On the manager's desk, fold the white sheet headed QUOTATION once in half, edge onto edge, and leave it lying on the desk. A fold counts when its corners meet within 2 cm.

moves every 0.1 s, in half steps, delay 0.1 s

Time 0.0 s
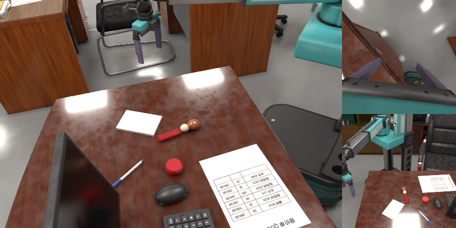C544 R465677533500600500554500584128e490608532

hold
R506500489500498500500
R513500474500496500500
R524500450500492500500
R535500431500490500500
R543500414500488500500
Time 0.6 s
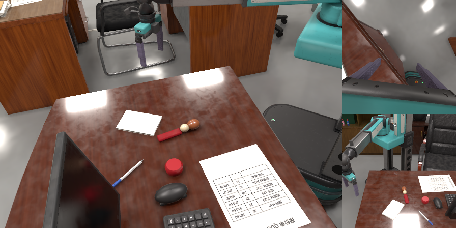C544 R468678525500600500550500587128e492608527

R548500405500486500500
R550500399500484500500
R550500399498484499500
R550500399498484499500
R550502399498484499500
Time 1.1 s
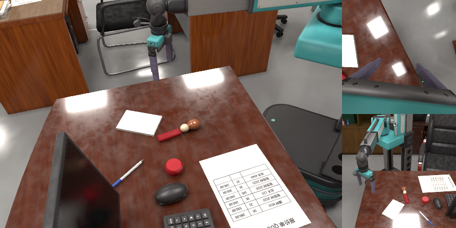C544 R481678500500600500538500593128e505608506

R550500399500484500500
R551500400500484500500
R551500400498486499500
R550502399498486499500
R550500399498484499500
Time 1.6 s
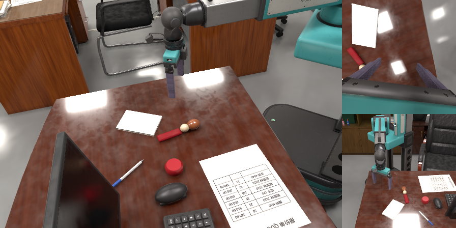C544 R494678473500600500525500597128e517609483

R550500399498484499500
R550500399498484499500
R550500399500484500500
R550500399500484500500
R550500399498484499500
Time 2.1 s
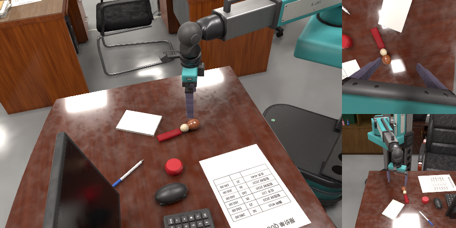C544 R508678446500600501510499599128e529609460

R549502401498486499500
R549502401498486499500
R550500399498484499500
R550500399498484499500
R550500399499484502500
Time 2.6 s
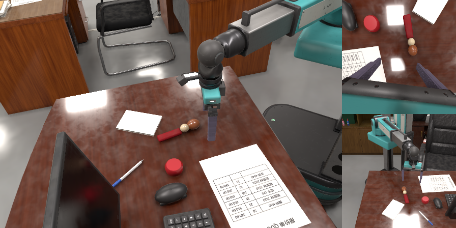C544 R521678419500600501496499600128e539609437

R550500399499484502500
R551500400498484499500
R549500401498486499500
R549500401498486499500
R550500399498484499500
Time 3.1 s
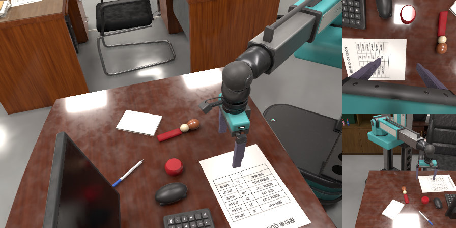C544 R534678393500600500482500598128e550609414

R549508403498484499500
R544518412500486500500
R532536434500490500500
R517554462
R507558485498498499500
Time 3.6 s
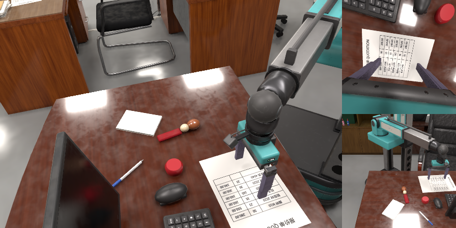C544 R545684371500600501470499596128e559612392

R502546497
R500526500
R499510502
hold
hold
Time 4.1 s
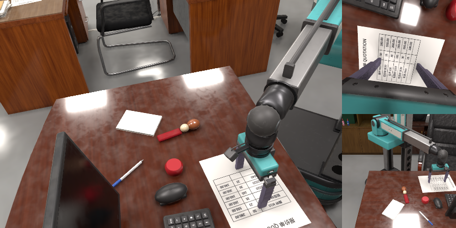C544 R546692370500600500470500595128e560621390

hold
R501502498499500502500
R504508495
R504512495
R501514498
R500512500
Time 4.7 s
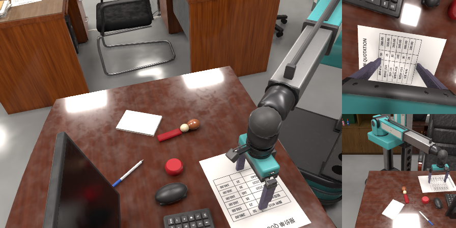C544 R546694369500600500470500595128e561622390

R500510500
R500508500
R500510500500500500460
R500510500500500500490
R500508500500500500490
R500508500500500500490
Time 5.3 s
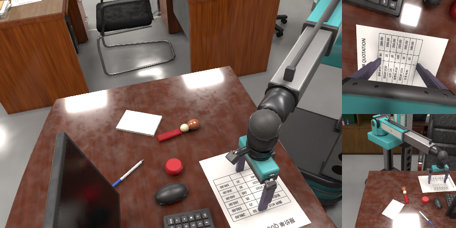C544 R546695369499600500470500595128e561624390

hold
R499508502500500500490
R499508502500500500490
R499508502500500500490
R499508502500500500490
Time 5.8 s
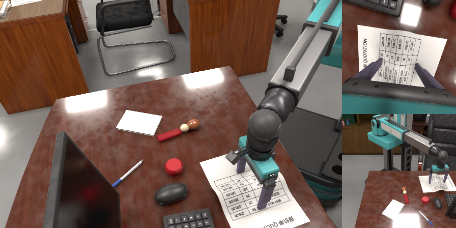C544 R546695369500600500470500595109e561624390

R500508500500500500490
R500508500500500500490
R500510500500500500490
hold
R499508502500500500490
R499508502500500500490
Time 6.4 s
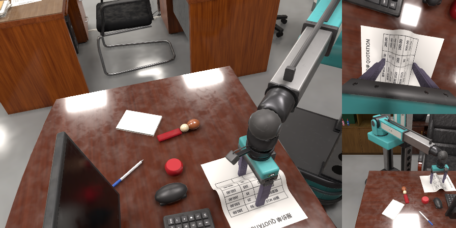C544 R546695369500600500470500595098e561624390

R500508500500500500490
R500508500500500500490
R500508500500500500490
R500508500500500500490
hold
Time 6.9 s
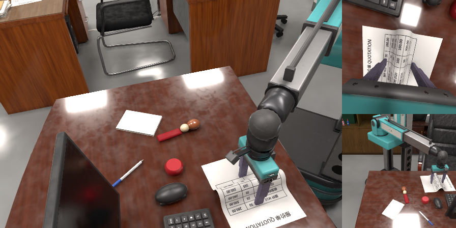C544 R546695369500600500470500595083e561624390

R500510500500500500490
R500508500500500500490
R500508500500500500490
R500508500500500500490
R499510502500500500490
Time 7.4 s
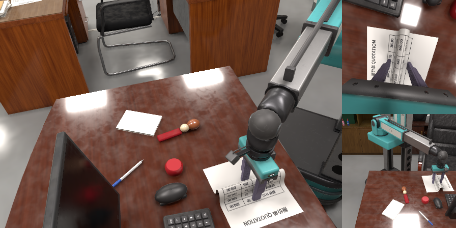C544 R546695369500600500470500595059e561624390

R499508502500500500490
R500508500500500500490
R500510500500500500490
R500508500500500500490
R500508500500500500490
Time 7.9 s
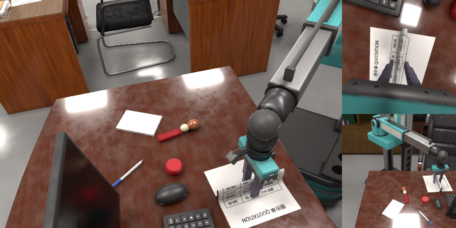C544 R546695369500600500470500595030e561624390

R500510500500500500490
R500508500500500500490
R500508500500500500494
hold
hold
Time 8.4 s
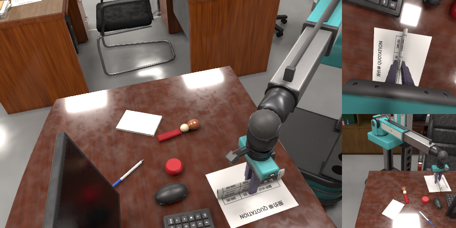C544 R546695369500600500470500595015e561624390

hold
R500504500500500500493
R500506500500500500493
R499504502500500500495
R499502502
R500498500
R500490500
R500478500
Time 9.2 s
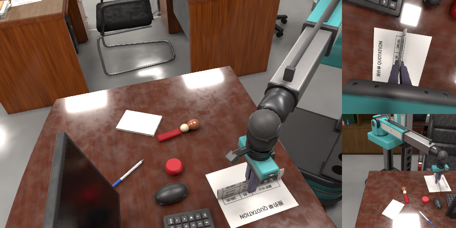C544 R546695369500600500470500595006e561624390

R501468498498500499500
R503456490494500498500
R505446484491500495500
R509436476488500496500
R508430471485500496500
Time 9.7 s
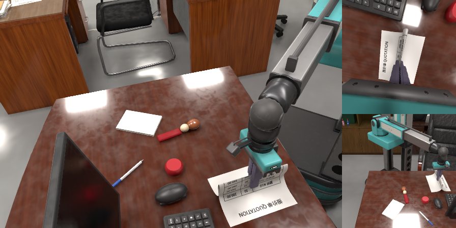C544 R547686367501600496470504595002e560615391

R508434471485500496500
R507444475487500494500
R507460482491500495500
R504472488494500498500
R502486494
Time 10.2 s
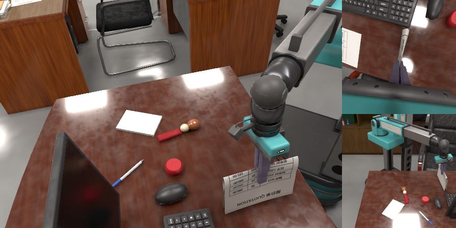C544 R549670361505599485470516594002e560603392

hold
hold
hold
hold
R499504502493500499500
